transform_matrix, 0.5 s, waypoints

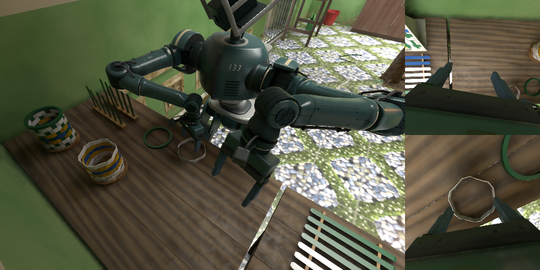R 276 -30 70, 10 -3 -99, -33 -95 0, 93. L 487 268 319, 38 -9 -92, -25 -97 0, 90. Base. Camera 709 337 732, -56 -39 -74, -59 81 2
right matrix: 0.940 -0.327 0.098 0.276 -0.325 -0.945 -0.033 -0.030 0.103 -0.001 -0.995 0.070; gripper: 0.093
left matrix: 0.892 -0.247 0.380 0.487 -0.228 -0.969 -0.095 0.268 0.392 -0.002 -0.920 0.319; gripper: 0.090
base: 0.000 0.000 0.000

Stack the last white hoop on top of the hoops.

right matrix: 0.943 -0.319 0.098 0.274 -0.317 -0.948 -0.030 -0.029 0.102 -0.002 -0.995 0.049
left matrix: 0.892 -0.247 0.380 0.487 -0.228 -0.969 -0.095 0.268 0.392 -0.001 -0.920 0.319
